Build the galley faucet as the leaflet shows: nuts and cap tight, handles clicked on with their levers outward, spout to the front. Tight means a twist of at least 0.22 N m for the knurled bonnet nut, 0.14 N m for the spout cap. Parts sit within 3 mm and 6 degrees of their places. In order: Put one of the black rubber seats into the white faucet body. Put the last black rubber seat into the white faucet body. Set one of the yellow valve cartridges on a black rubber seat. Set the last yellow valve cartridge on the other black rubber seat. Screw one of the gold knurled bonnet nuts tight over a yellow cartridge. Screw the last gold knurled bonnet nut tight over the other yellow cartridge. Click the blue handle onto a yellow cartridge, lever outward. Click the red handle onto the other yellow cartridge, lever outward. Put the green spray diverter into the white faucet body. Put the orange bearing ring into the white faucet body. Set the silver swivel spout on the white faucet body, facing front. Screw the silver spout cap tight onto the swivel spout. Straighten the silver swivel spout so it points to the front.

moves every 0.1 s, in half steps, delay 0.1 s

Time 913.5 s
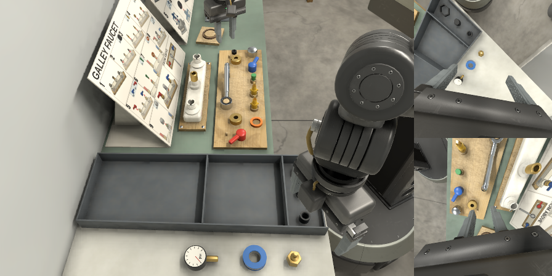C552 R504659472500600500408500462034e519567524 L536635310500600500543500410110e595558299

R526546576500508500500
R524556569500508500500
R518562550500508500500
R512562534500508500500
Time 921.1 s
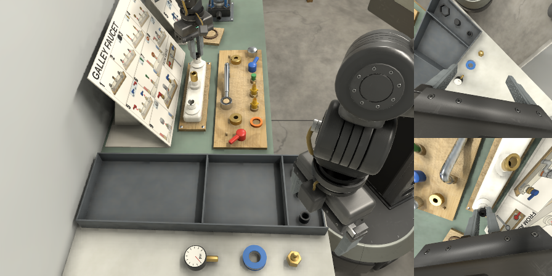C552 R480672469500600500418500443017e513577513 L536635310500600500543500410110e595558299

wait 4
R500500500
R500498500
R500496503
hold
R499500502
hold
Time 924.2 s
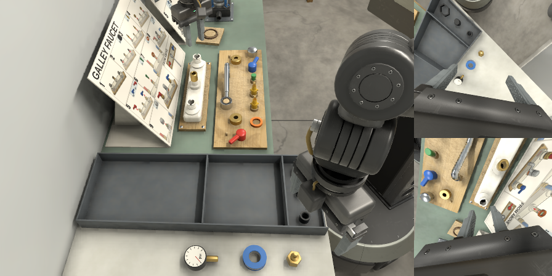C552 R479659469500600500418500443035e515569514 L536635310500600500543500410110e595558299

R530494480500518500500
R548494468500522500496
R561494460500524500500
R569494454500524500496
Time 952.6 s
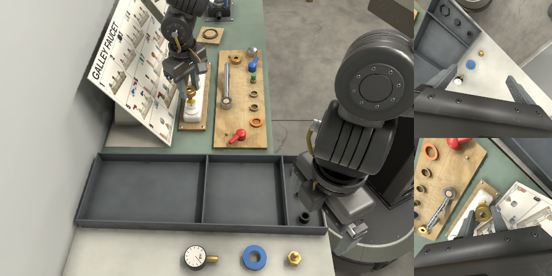C552 R476664418500600500429500429035e511568463 L536635310500600500543500410110e595558299

R500512500
R499510502
R500510500
R500510500
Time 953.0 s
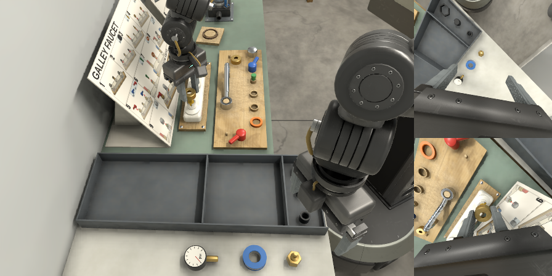C552 R476666418500600500429500429035e511570463 L536635310500600500543500410110e595558299

R500510500
R500512500
R501512498
R500512500
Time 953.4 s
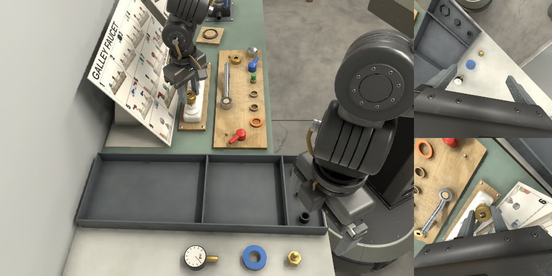C552 R476669418500600500429500429035e511571463 L536635310500600500543500410110e595558299

R500510500
R502510501
R500510500
R500512500
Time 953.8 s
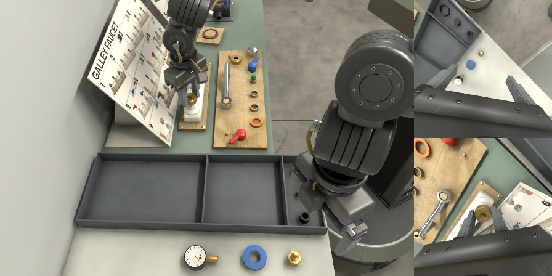C552 R476671418500600500429500429035e510573462 L536635310500600500543500410110e595558299

R500512500
R500500500
hold
hold
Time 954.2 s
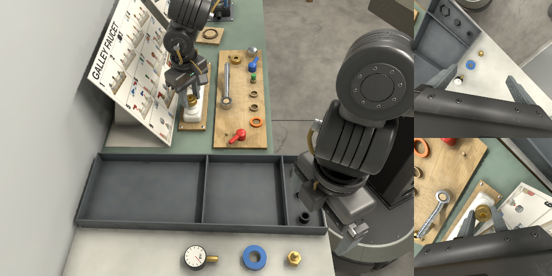C552 R476672418500600500429500429035e510574462 L536635310500600500543500410110e595558299

hold
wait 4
R503500500
hold
R502504501
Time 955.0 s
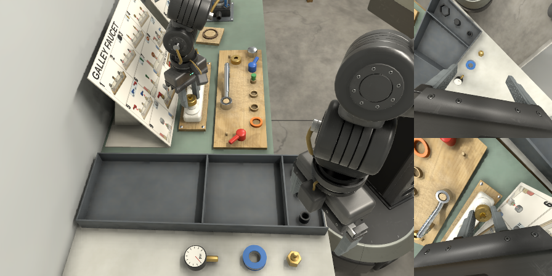C552 R476672418500600500429500429035e510574462 L536635310500600500543500410110e595558299

R500506500
R500508500
R500506500
R500506500
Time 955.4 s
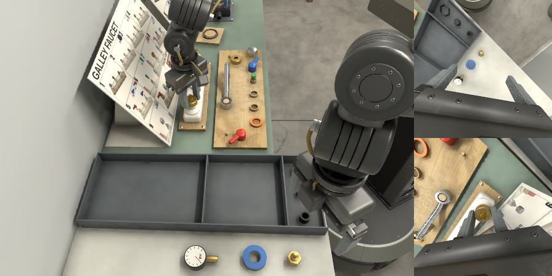C552 R476673418500600500429500429035e510575462 L536635310500600500543500410110e595558299

R500508500
R500500500
hold
hold
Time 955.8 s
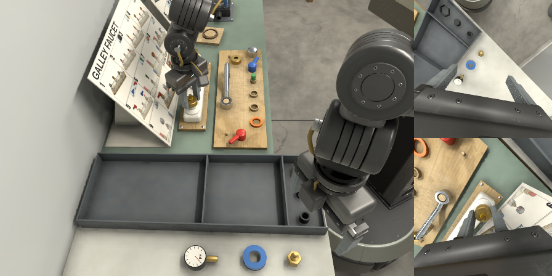C552 R476674418500600500429500429035e510575462 L536635310500600500543500410110e595558299

hold
hold
hold
hold
R500500500500514500500
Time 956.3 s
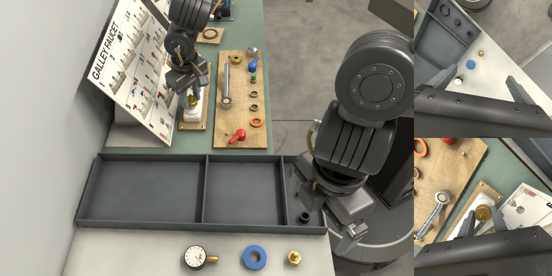C552 R476674418500600500429500429035e510575462 L536635310500600500543500410110e595558299

R500502500500532500500
R500502500500554500500
R500502500500568500500
R500502500500580500500
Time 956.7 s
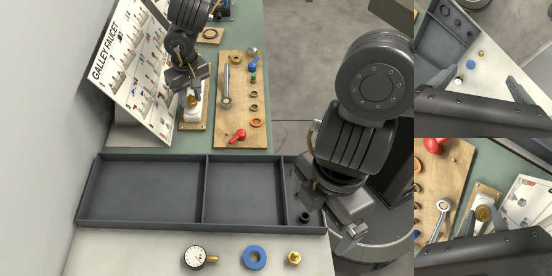C552 R476674418500600500413500451035e510576463 L536635310500600500543500410110e595558299

R500504500500592500500
R500502500499596502500
R500502500499598502500
R500502500500598500500
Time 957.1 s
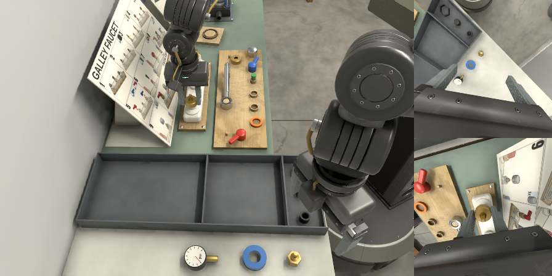C552 R476674418500600500401500513035e509580464 L536635310500600500543500410110e595558299

R502502501498598499500
R502502501500598500500
R502502501500598500500
R503502500500598500500
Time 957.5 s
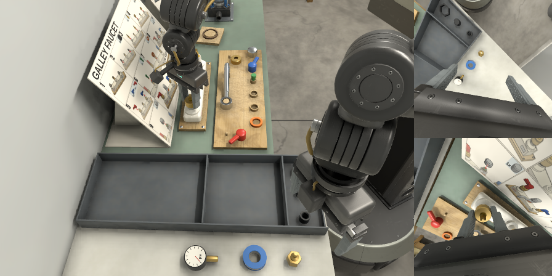C552 R476674418500600500433500574035e509584466 L536635310500600500543500410110e595558299

R503502500500596500500
R503502500500596500500
R503502500500598500500
R503502500500596500500
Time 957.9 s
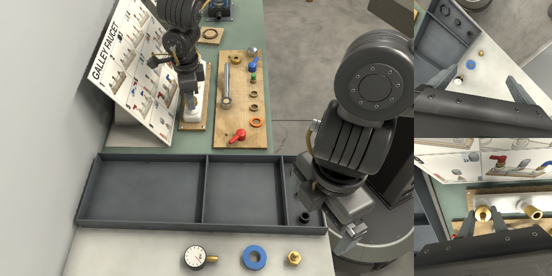C552 R476674418499600500497500600035e509589466 L536635310500600500543500410110e595558299

R503502500498596499500
R503502500498596499500
R501502498500596500500
R501502498500598500500
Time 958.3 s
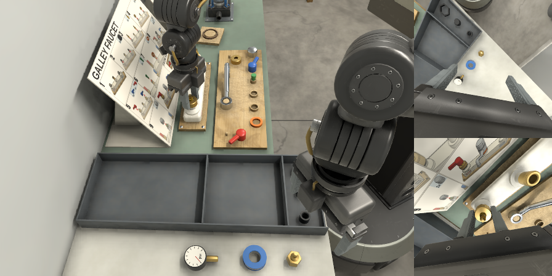C552 R476674418500600500562500579035e509592467 L536635310500600500543500410110e595558299

R501502498498598499500
R501502498498596499500
R501502498500596500500
R501502498500588500500
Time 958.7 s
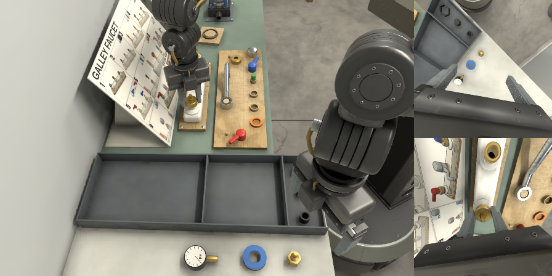C552 R476674418500600500598500521035e509594467 L536635310500600500543500410110e595558299

R501504498500578500500
R501504498500550500500
R501502498500522500500
hold
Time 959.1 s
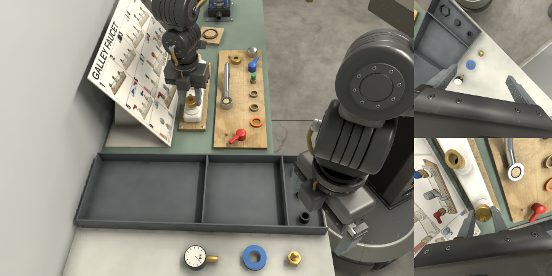C552 R476674418500600501597500475035e509594466 L536635310500600500543500410110e595558299

hold
R501502498500498500506
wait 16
R501502498498502499500
R501502498500514500500
R501504498500526500500
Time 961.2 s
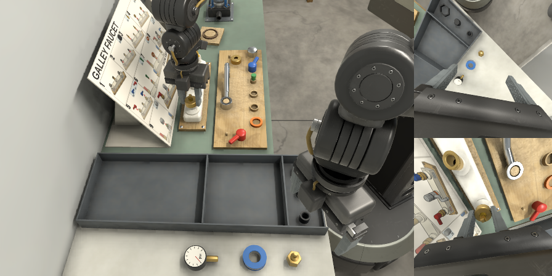C552 R476674418500600500596500471035e509594466 L536635310500600500543500410110e595558299

R501504498500530500500
R501502498500530500500
R501502498500530500500
R501502498498532499500
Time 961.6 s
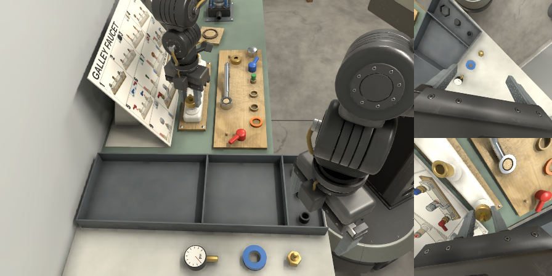C552 R476674418500600501587500451035e509594466 L536635310500600500543500410110e595558299

R501502498498532499500
R501502498500532500500
R501502498500532500500
R501502498500532500500
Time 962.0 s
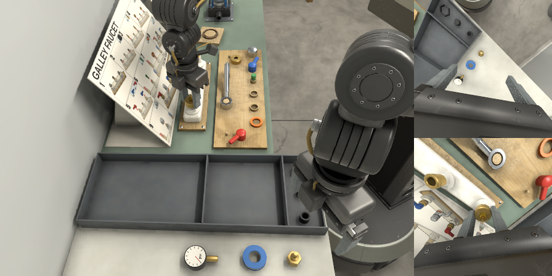C552 R476674418500600500574500432035e509594466 L536635310500600500543500410110e595558299

R501502498500532500500
R501502498500532500500
R501502498500530500500
R501502498500530500500
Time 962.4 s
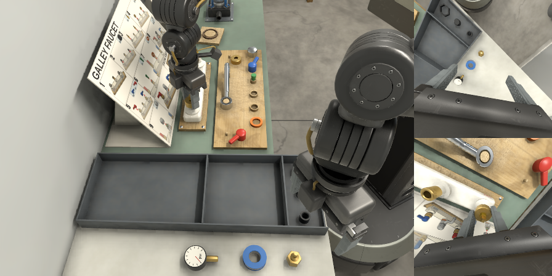C552 R476674418500600500556500417035e509594466 L536635310500600500543500410110e595558299

R501502498500532500500
R501502498500532500500
R501502498500532500500
R501502498500528500500
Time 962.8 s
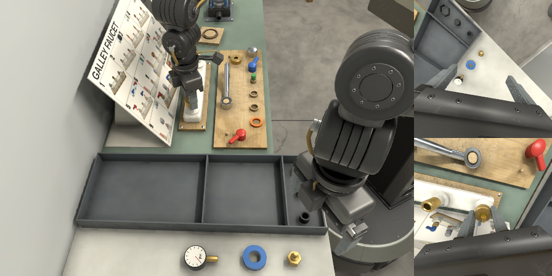C552 R476674418500600500535500407035e509594466 L536635310500600500543500410110e595558299

R500502500500516500500
hold
hold
R500500500500500500519
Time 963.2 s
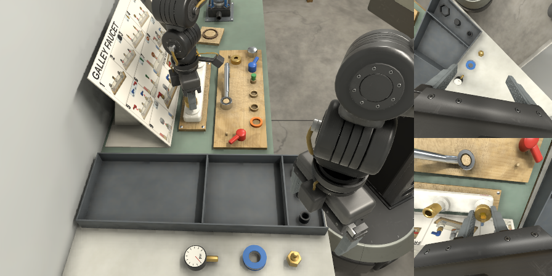C552 R476674418500600500526500403035e509594466 L536635310500600500543500410110e595558299

hold
hold
hold
hold
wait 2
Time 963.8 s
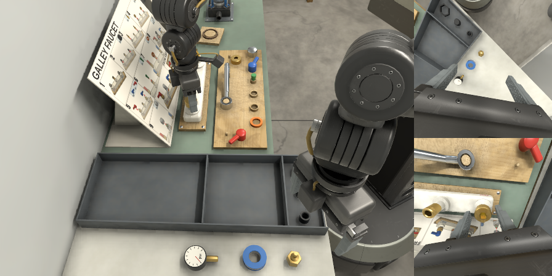C552 R476674418500600500526500403054e509594466 L536635310500600500543500410110e595558299

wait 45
R500500500500516500500e500492500
R500500500500532500500e498484499
R500498500500540500500e498480499
R502500501500540500500e499482502
